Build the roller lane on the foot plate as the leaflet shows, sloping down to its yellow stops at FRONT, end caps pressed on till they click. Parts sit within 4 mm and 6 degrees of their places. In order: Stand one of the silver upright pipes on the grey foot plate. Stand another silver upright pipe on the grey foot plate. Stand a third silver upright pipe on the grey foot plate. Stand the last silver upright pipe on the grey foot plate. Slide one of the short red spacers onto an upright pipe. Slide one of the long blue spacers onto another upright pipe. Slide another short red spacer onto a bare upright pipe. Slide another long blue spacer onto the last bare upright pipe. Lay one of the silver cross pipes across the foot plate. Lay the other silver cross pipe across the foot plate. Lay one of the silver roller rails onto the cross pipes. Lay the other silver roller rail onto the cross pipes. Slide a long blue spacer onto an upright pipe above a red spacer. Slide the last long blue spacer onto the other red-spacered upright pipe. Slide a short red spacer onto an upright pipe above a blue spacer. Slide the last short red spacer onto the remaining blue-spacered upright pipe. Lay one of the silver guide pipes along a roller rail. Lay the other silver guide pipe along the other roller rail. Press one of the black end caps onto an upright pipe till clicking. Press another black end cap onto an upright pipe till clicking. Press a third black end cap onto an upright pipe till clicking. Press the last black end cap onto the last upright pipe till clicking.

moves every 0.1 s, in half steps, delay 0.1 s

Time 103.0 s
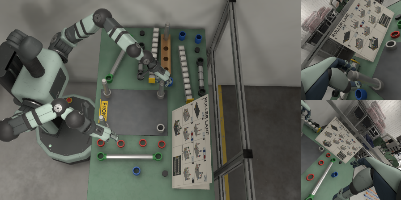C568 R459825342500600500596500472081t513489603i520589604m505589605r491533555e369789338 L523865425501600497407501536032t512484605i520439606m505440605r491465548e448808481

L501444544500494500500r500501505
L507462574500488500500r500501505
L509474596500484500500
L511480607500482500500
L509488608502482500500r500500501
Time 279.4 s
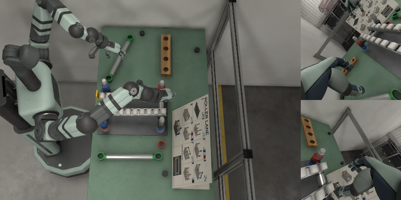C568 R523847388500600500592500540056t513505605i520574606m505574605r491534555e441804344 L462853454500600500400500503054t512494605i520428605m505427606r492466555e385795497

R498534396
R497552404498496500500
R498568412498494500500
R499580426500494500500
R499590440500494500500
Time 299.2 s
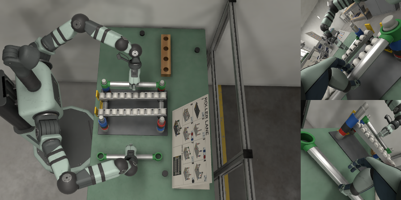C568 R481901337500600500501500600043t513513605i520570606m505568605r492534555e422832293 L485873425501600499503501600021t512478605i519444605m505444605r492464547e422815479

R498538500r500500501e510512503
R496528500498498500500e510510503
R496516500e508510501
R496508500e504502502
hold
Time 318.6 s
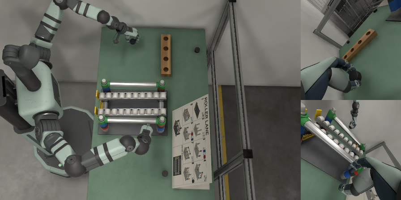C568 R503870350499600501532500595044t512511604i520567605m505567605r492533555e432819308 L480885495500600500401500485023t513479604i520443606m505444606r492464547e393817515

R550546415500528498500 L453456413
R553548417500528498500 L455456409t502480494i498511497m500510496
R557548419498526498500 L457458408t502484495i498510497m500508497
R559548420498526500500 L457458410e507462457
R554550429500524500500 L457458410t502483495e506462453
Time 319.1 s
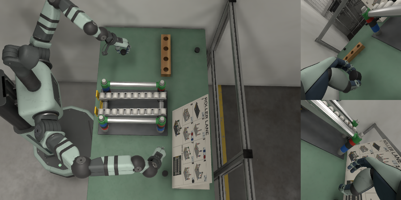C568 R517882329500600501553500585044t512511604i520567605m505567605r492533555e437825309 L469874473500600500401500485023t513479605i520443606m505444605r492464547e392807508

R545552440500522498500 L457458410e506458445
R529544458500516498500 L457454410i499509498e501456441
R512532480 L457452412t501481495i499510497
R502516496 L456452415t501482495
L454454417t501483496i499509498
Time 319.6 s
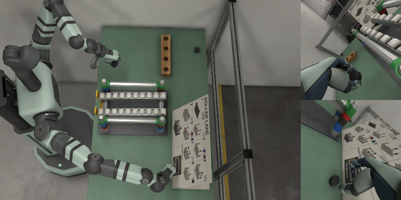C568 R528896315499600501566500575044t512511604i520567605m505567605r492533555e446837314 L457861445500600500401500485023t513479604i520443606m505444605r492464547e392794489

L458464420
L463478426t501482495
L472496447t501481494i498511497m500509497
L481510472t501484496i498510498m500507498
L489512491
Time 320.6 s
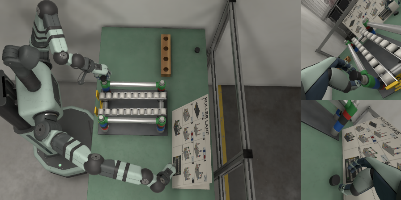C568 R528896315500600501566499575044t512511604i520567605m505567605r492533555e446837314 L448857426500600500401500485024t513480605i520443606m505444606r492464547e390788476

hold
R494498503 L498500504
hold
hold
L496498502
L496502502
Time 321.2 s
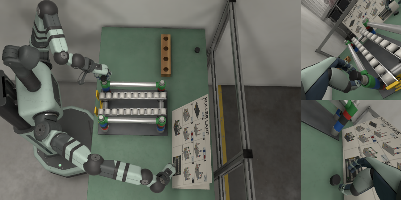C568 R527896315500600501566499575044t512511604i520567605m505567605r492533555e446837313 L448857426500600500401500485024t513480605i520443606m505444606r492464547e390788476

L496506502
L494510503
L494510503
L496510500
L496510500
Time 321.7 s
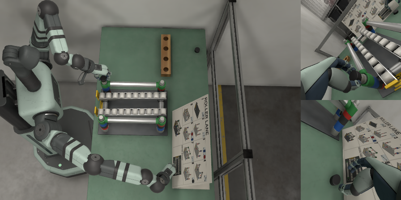C568 R528896315500600501566499575044t512511604i520567605m505567605r492533555e446837314 L447859426500600500401500485024t513480605i520443606m505444606r492464547e391788476

L496508500
L496508502
L498510502e514506500
L498510502e516506500
L498508500
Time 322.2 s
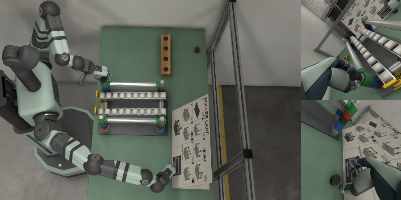C568 R527896315500600501566499575044t512511604i520567605m505567605r492533555e446837314 L447862426500600500401500485024t513480605i520443606m505444606r492464547e393789476

R496498502 L498508500
L496508502t500483496m501507498
L496510502
L498510502
L496510500t501482495
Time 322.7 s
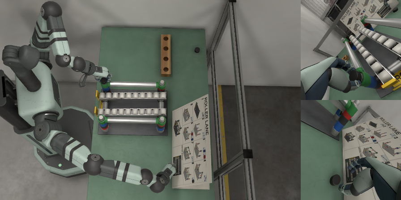C568 R527896315500600501566499575044t512511604i520567605m505567605r492533555e446837313 L448864426500600500401500485024t513480605i520443606m506444606r492464547e395790476

L496510500t501480494i498510497m500508497
Lt502478493i498511497m499509497
Lt502477493i498512497
Lt502478493i499512497
Lm500510496
R496504502
R496512502
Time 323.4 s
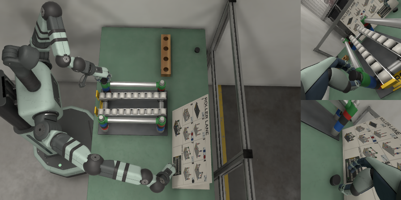C568 R527896315500600501566499575044t512511604i520567605m505567605r492533555e446837313 L447865426500600500401500485023t512479605i520443606m505444605r492464547e395790476

R494524503498500498500
R495538505
R496544504498502500500
R498546502
R496536502
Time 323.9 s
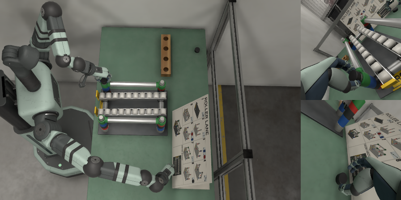C568 R527906315500600499566501575044t512511604i520567605m505567605r492533555e445841312 L448865426500600500401500485023t512479605i520443606m505444605r492464547e395790476

R496524500500500498500
R496510500
hold
Lt503478493m500509497
hold
L498500502500500500500
hold
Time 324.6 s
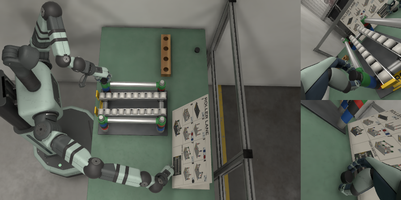C568 R527910315501600499566500575044t512511604i520567605m505567605r492533555e445843311 L448865426500600500401500485023t513479605i520443606m506444605r492464547e395790476

hold
hold
L498500502
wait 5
Lt504478493i498513496
hold
hold
Rt500503500i500498500m500497500 Lt502485496i499508498m500506498
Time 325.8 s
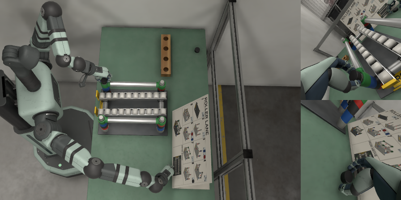C568 R527910315501600499566500575044t512511604i520567605m505567605r492533555e445843311 L448864426500600500401500485023t514479605i520443606m506444606r492464547e395790476

Rt500506500i500494500m500494500 Lt500496500i500502500m500501500
Rt500509500i500491500m500491500 Lt499500500i500499500m500499500
Rt500511500i500489500m500489500 Lt500501500
Rt500511500i500489500m500489500 Li500499500m500499500
Rt500505500i500491500m500491499 Lt500500499i500499500m500499500
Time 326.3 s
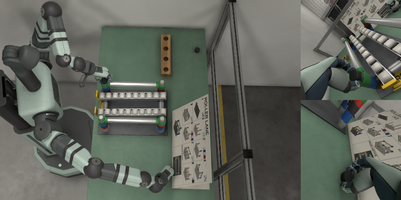C568 R527910315501600499566500575026t512519605i520558605m505558606r492533555e445843311 L448864426500600500401500485027t513482605i520441606m506443606r492464547e395790476

Rt501505498i499499499m500498498 Lt500503500i500496500m500496500
Rt502514496i499497498m500496497r500500498 Lt500507500i500493500m500492500r500501503
Rt503522493i498495497m500494496 Lt500509500i500491500m500490500r500501504
Rt502520495i499492498m500492497r500500497 Lt500506500r500501504
Rt501519494i498490497m500489496 L496498502r500501505
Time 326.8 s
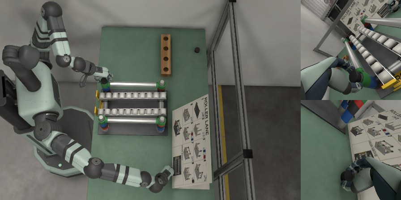C568 R527910315501600499566500575024t513521604i520558605m505557605r492534554e445843311 L448865426500600500401500485042t513489605i520434606m506434606r492465550e395790476

Ri499489497r500500498 Lr500501504
Rr500500498 Lr500501504
Rr500500498
R498494502 L498496500
R496480500i498490498r500500498 L496492500
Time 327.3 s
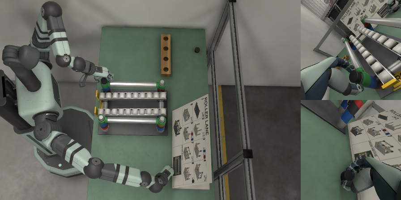C568 R527910315501600499566500575023t513521604i521557605m505557605r492534550e445843311 L448864426500600500401500485046t513490605i520432606m506432606r492466555e394790476

R491464505500498500500 L496482500
R474442521500492500500 L499462506
R456430537500486500500r500501498 L506450519500504500500
R440430551500482500500 L517454544500510502500
R431436563500480500500 L530464569498512500500
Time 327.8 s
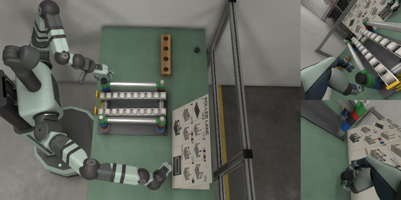C568 R521897320501600500561500580023t513521604i521557605m505557605r492534548e437832306 L449856428500600500401500487046t513490605i520432606m506432606r492466555e390789481

R427444567500480500500 L538476582498514500500
R427450567498480502500r500501500 L540486586500514500500
R429458563500480502500 L540494580500514500500
R436470556500484502500e471500479 L534502566500512500500
R456494537500490500500e486510486 L521510542
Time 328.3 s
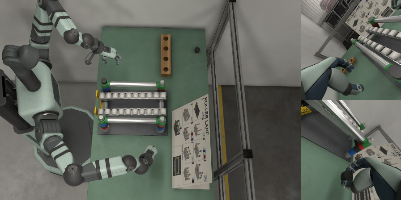C568 R503885336501600499546500589023t513521604i521557605m505557605r492535547e427825300 L459851448499600499400499499046t513490605i520432606m506432606r492466555e387795495

R476508519 L508514519502502500500
R489508507 L503510506
hold
hold
hold
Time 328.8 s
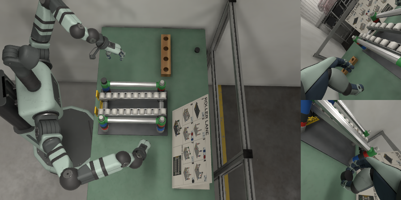C568 R497885341501600499542500591023t513521604i521557605m505557605r492535547e424827297 L462854454499600500400499502046t513490605i520432606m506432606r492466555e388798499

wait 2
B501501496
B504503487
B508507476
B512510465
B515512455
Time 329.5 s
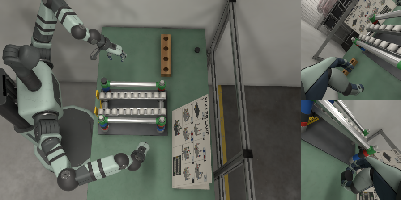C568 R496885338501600499546500589023t513521604i521557605m505557605r492535547e422827297 L465854451499600500400499506046t513490605i520432606m506432606r492466555e393798500

B518514446
B521516437
B523517430
B524518426
R498498502 B526519424
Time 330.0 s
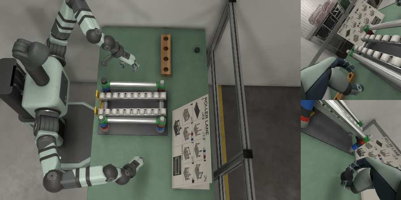C568 R486885317501600499566500575023t513521604i521557605m505557605r492535547e402827295 L484854435499600500404499529046t513490605i520432606m506432606r492466555e429798498

B527520422
B526520422
B525519424
B524518428
B522517434
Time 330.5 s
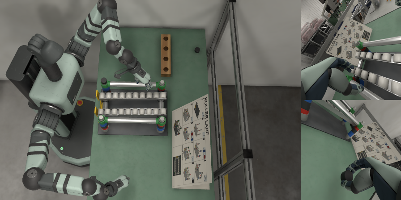C568 R469885296500600499585500553023t513521604i521557605m505557605r492535547e381827299 L500854410499600501417499556046t513490605i520432606m506432606r492466555e465798486

B519515441
B516513450
Rt501519495i498490497m500490497r500501499 B513510459
B510508470
B506505481
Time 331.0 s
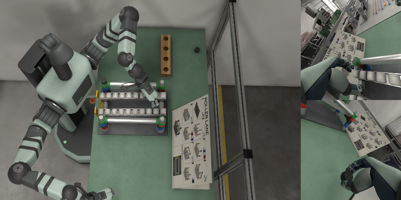C568 R453885285500600499593500536023t513521604i521557605m506557605r492536547e369827304 L506854391499600501429499571046t513490605i520432606m506432606r492466555e485797474

hold
hold
hold
hold
hold
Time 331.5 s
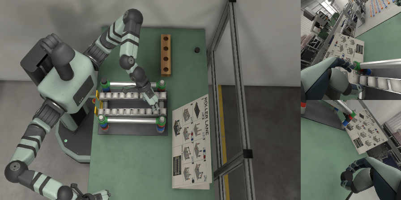C568 R451885284500600499594500534023t513521604i520556605m506557606r492536546e369827305 L506854389499600501431499572046t513490605i520432606m506432606r492466555e486798473

R502494514 L505492509t500501500i500498500m499498500
R500488530500496500500 L511486521
R495480557500490500500 L524486546500496500500
R494472581500484500500 L538492568500494500500
R495466597500480500500 L550500581500494500500
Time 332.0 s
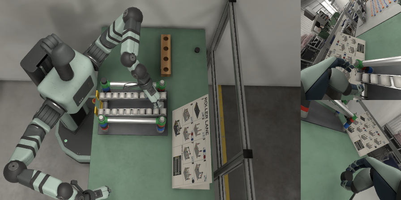C568 R451882293500600499592500538023t513521604i520556605m506557606r492536546e365827306 L510852395499600501429499571049t513491605i520430606m505430606r492466555e486799481

R496464605500478500500e488500503 L555508588500492500500
R495464607500476500500e494504501 L557510590500490500500
R492464606500476500500 L555510590500490500500
R492464602502476500500e508494501 L555508590500490498500
R494462601502476502500e512486501 L555510592500490498500
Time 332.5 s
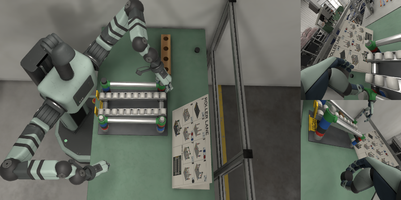C568 R450873321501600498582500557023t513521604i520556605m506557606r492536546e363827307 L525854418499600500424499565049t513491605i520430606m505430606r492466555e487810499

R496464601500476502500 L557514592500490500500
R496464603500476500500 L557518590500490500500
R496466603502476500500 L557518590502490500500
R494466603502476500500 L555516588502490500500e502544530
R494468603502476500500 L555516586500490500500
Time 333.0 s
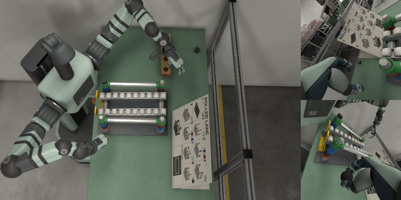C568 R448863348500600499567501574023t513521604i520556605m506557606r492536546e368818310 L541858443499600500418499558049t513491605i520430606m505430606r492466555e486822511

R494470603502476500500 L557518588500490498500
R495474597502480500500 L557514590500490498500
R496482585502484500500 L555512590502490500500
R495494559502490500500 L553518586502490500500
R496504533502494500500 L552524584500490498500
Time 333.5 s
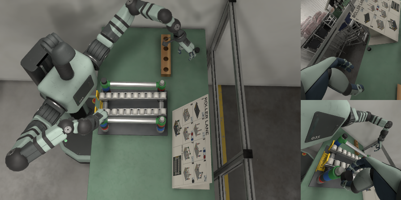C568 R447857374500600499552501585023t513521604i520556605m506557606r492536546e377809314 L557863467499600500413499550049t513491605i520430606m505430606r492466555e486830515

R498504514 L550528583500490498500
L550532581502490500500
L549542577502490500500
L549550573502490498500
L544562567500490498500
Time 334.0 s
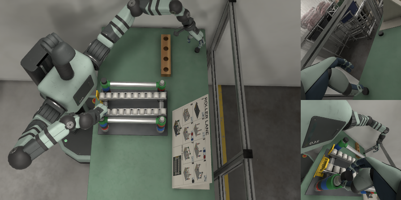C568 R447857377500600500551500586023t513521604i520556605m506557606r492536546e378808314 L571873490499600500409499542049t513491605i520430606m505430606r492466555e488833515

L537570560500490498500
Rt502520494m499490496 L523574544500492498500
L513570527
L506554513500496500500
L500534504
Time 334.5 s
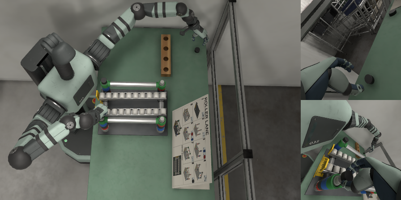C568 R447857377500600500551500586023t513521604i520556605m505556605r492536546e378809314 L579892502499600499407499536049t513491605i520430606m505430606r492466555e490840515

L498514498
L496502498
hold
hold
L498498500
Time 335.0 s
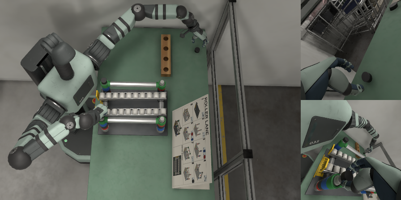C568 R447857377500600500551500586023t513521604i520556605m505556605r492536546e378808314 L579896502499600499406499535049t513491605i520430606m505430606r492466555e490841515

hold
R496500496
R495500495
hold
R498500498
hold
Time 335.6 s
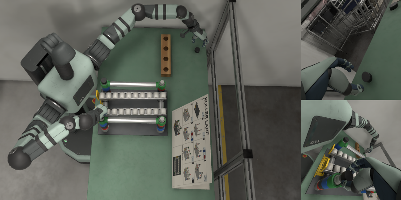C568 R447858376500600500551500586023t513521604i520556605m505556605r492536546e377809314 L579896502499600499406499535049t513491605i520430606m505430606r492466555e490841515

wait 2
R494504499
R494508501500502498500
R494510501
R494508501
R496508498
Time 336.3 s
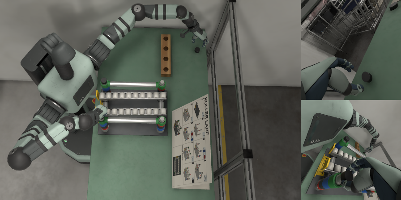C568 R447860377501600500552500586023t513521604i520556605m505556605r492536546e377809314 L579896502499600499406499535049t513491605i520430606m505430606r492466555e490841515

R496508498
R496508500
R498508500
R498510500
R498510498
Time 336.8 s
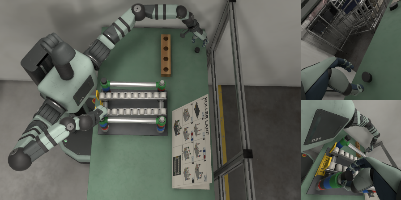C568 R447862377501600500552500586023t513521604i520556605m505556605r492536546e377810313 L579896502499600499406499535049t513491605i520430606m505430606r492466555e490841515

R496508498
R496508500500502500500
R498508500
R498508500
R496510500
